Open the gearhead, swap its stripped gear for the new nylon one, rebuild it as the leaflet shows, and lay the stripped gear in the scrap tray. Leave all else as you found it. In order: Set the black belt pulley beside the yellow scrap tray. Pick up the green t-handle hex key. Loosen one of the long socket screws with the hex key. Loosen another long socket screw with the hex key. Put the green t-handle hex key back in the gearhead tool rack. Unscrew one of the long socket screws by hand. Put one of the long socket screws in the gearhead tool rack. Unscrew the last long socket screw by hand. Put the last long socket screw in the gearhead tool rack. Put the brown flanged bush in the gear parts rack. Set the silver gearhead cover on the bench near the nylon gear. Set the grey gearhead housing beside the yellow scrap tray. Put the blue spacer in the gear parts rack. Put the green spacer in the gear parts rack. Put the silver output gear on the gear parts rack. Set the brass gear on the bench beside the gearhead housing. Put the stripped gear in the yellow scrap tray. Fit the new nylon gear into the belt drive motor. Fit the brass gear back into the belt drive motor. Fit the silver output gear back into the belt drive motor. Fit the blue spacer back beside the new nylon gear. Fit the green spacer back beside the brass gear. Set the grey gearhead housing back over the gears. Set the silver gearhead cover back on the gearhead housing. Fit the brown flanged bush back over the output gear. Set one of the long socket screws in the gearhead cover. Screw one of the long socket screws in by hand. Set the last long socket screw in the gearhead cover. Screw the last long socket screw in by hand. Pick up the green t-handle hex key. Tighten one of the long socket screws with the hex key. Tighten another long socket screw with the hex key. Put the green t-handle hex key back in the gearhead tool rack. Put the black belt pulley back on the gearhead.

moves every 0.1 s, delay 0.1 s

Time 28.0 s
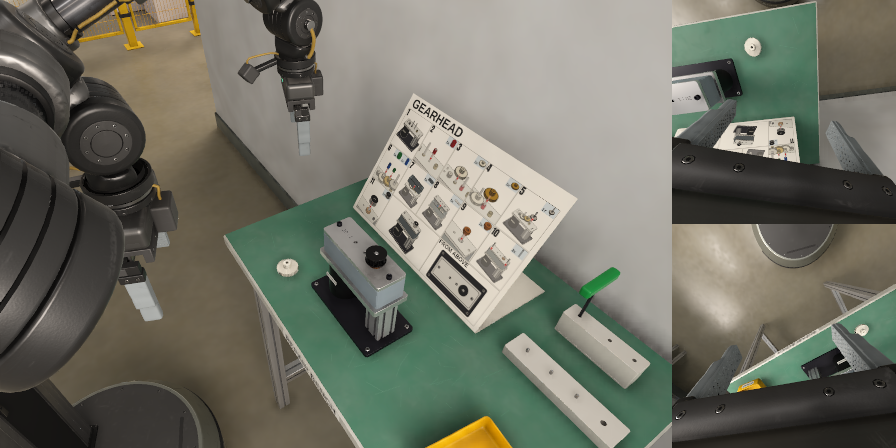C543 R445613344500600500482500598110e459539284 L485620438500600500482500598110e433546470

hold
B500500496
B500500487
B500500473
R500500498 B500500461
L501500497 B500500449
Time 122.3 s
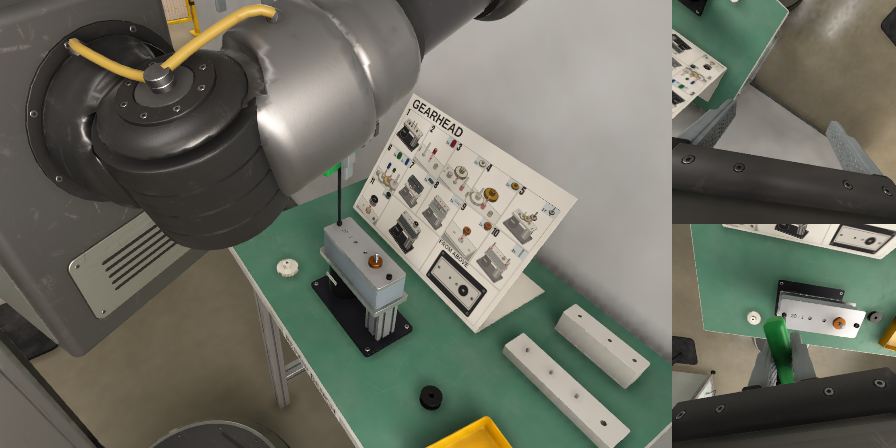C543 R503616402500600501583500445017e549522371 L458579481500600500417500556110e399504467

R501503500500469500500
R501503500500469500500
R500504500500469500500
R501504500500468500500
R501504500500468500500
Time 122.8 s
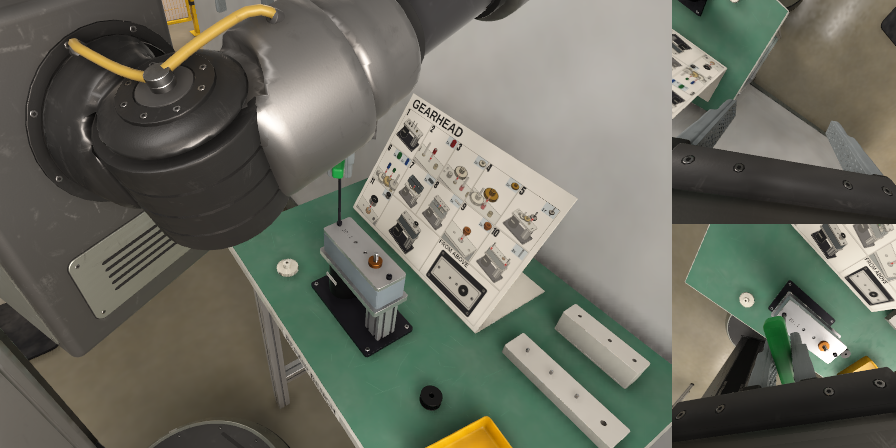C543 R503616402500600501600500494017e550522371 L458579481500600500417500556110e399504467

R500503500500469500500
R501503500500469500500
R501504500500469500500
R500504500500469500500
R501504500500469500500
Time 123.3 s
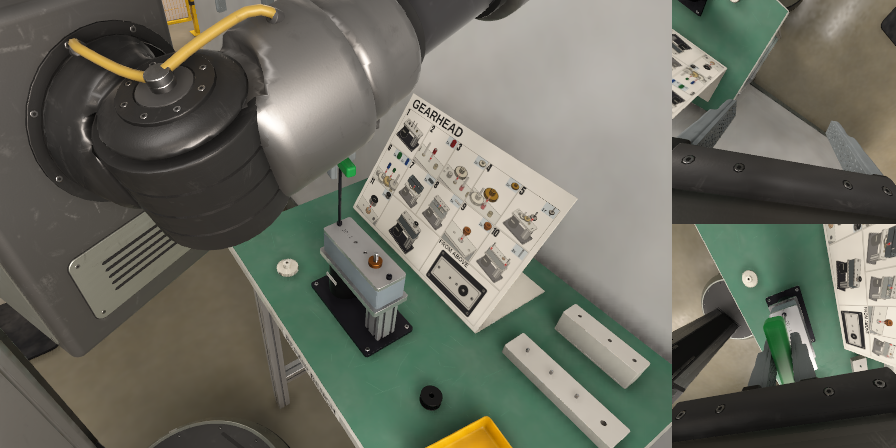C543 R503616402499600501589500546017e550522371 L458579481500600500417500556110e399504467

R501503500500468500500
R501503499500468500500
R501504500500469500500
R501504500500469500500
R501504500500469500500
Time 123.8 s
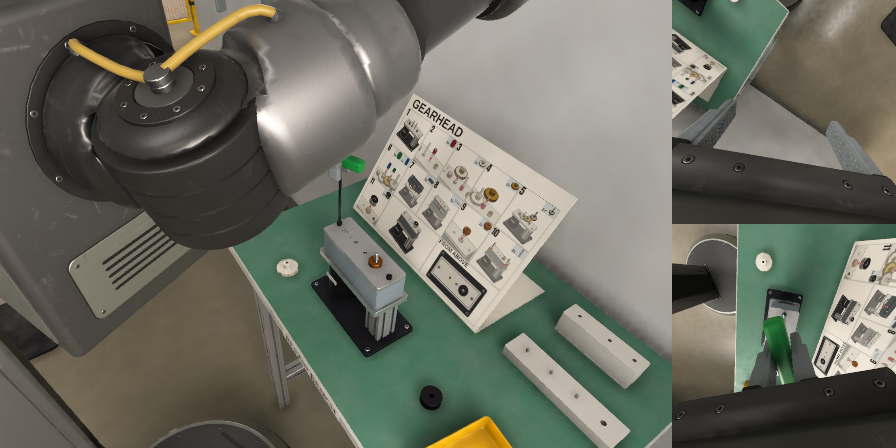C543 R503616402499600501553500585017e550521371 L458579481500600500417500556110e399504467

R501504500500469500500
R501503500500469500500
R501504500500469500500
R501504500500469500500
R501504500500469500500
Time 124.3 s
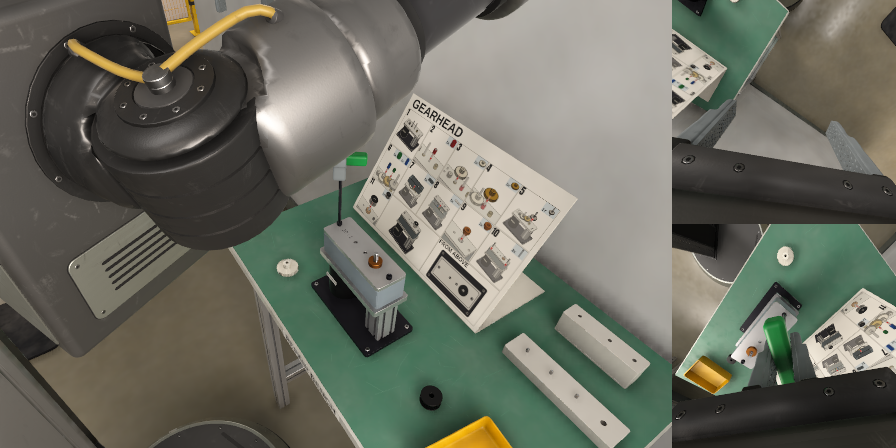C543 R503616402498600500503500600017e550521371 L458579481500600500417500556110e399504467

R500504500500468499500
R499502499500473499500
R501499499500486500500
R500499499500498500500
R500499499500504500500
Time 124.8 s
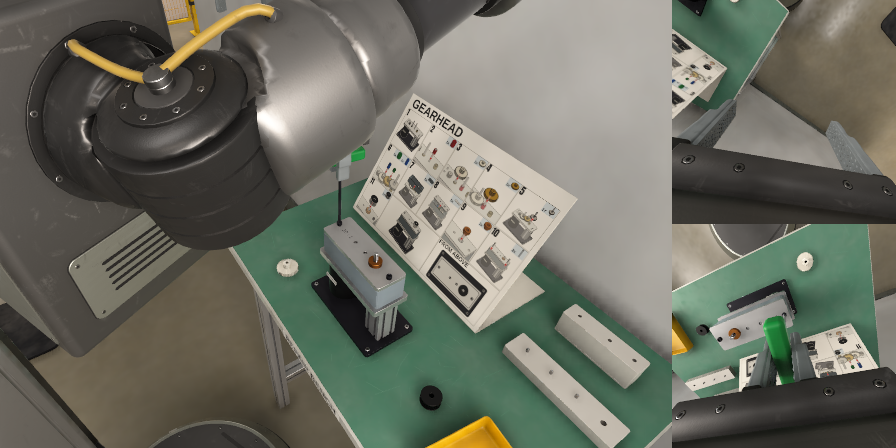C543 R503616402499600500460500592017e549521371 L458579481500600500417500556110e399504467

R500499499500504500500
R500498500
R500497500500501500500
R500496500
R500497500
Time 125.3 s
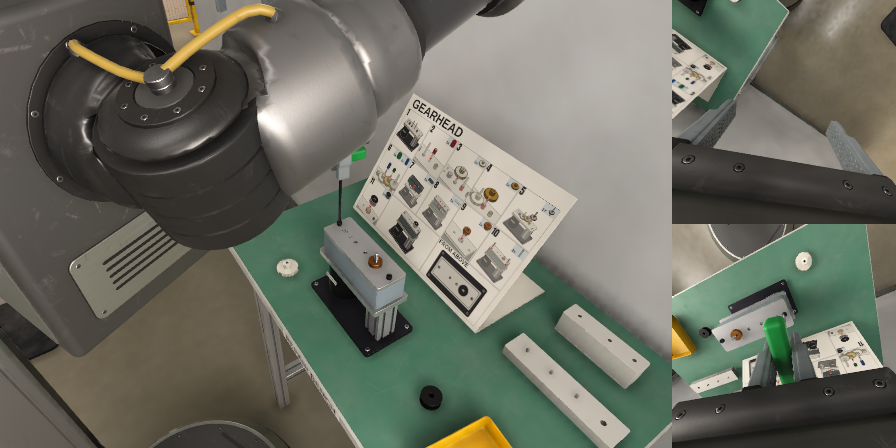C543 R503615402499600500464500593017e549520371 L458579481500600500417500556110e399504467

hold
hold
R500494500500504500500
R500488500500509499500
R501484499500513499500
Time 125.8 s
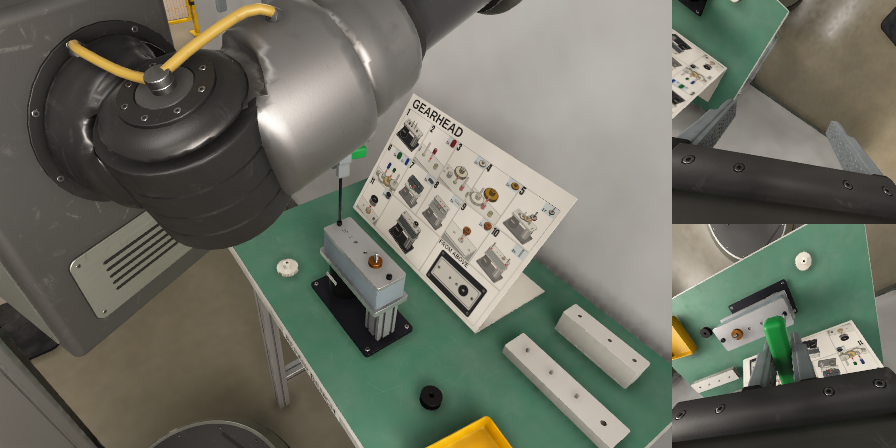C543 R503614402499600500466500594017e549519370 L458579481500600500417500556110e399504467

R501485497500516499500
R502489495500518499500
R504494494500519500500
R504498493500517500500
R504499494500515500500
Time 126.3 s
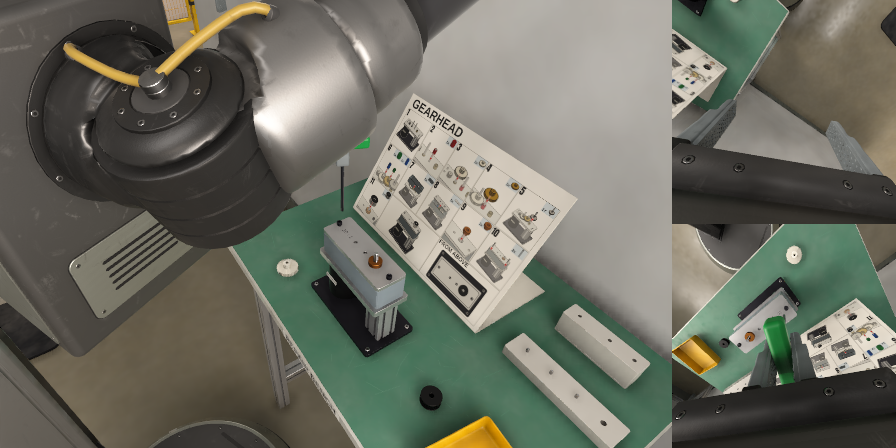C543 R504608400500600500493500600017e550515368 L458579481500600500417500556110e399504467

R504500493500516500500
R505500493500518500500
R505500492500520500500
R505499492500520500500
R505500491500520500500e504497493
